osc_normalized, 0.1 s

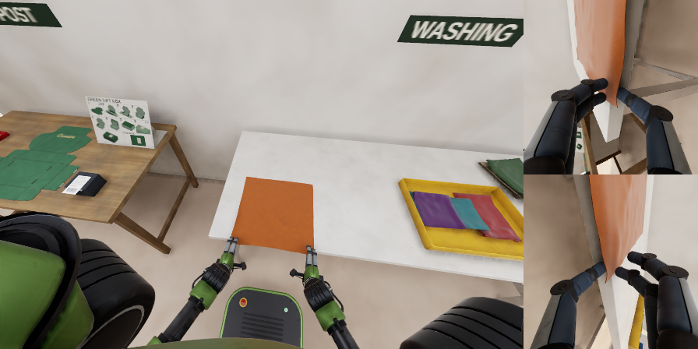R 350 -169 8, 90 -3 -43, 43 -1 90, 19, tips 0 -14 145, 12 31 147, -12 13 147. L 351 174 6, 90 -3 -43, -42 2 -91, 11, tips 0 15 145, 12 -12 147, -12 -13 147. Base. Head 8 52. Camera 104 11 861, 61 9 -79, 14 -99 0

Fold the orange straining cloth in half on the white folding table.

[0.000, 0.000, 0.000, 0.000, 0.000, 0.000, 0.85, 0.000, 0.010, 0.000, 0.000, -0.010, 0.000, 0.000, -0.010, 0.000, 0.000, 0.000, 0.000, 0.000, 0.000, 0.000, 0.97, 0.000, 0.000, 0.000, 0.000, 0.011, 0.000, 0.000, 0.009, 0.000, 0.000, 0.000, 0.000, 0.000, 0.000]
